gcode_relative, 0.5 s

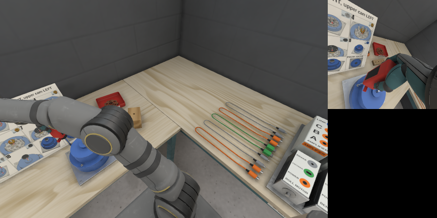R 539 192 236, 2 5 -100, 56 -83 -3, 35, tips 7 15 104, 20 61 105, 6 64 106. Base. Camera 0 106 670, 52 -47 -71, -67 -75 0

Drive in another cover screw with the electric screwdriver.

G91 G1 X-0.4 Y-0.5 Z-13.1 A0.0 B0.0 C0.0 S20.7
M100 (thumb) 1.7 -0.4 0.6
